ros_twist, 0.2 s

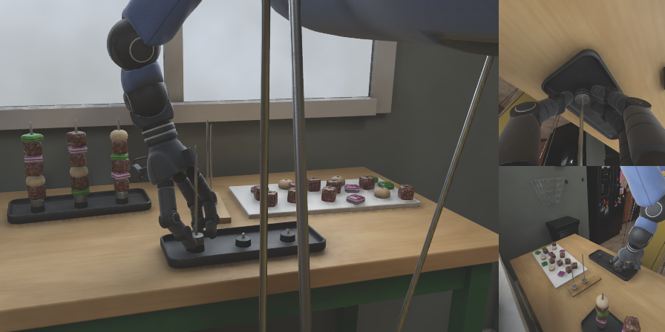R 628 75 39, -27 -25 -93, 70 -72 -1, 30, tips 0 -27 176, 15 25 178, -15 26 178. Camera -246 346 414, 89 -38 -26, -39 -92 2

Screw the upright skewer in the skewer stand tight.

twist: {linear: {x: -0.001, y: 0.005, z: 0.000}, angular: {x: -0.01, y: 0.02, z: 0.59}}
gripper: {position: 0.023}
thumb: {thumb_x: 0.000, thumb_y: 0.008, thumb_z: 0.000}
index: {index_x: 0.000, index_y: -0.008, index_z: 0.000}
middle: {middle_x: 0.000, middle_y: -0.007, middle_z: 0.000}
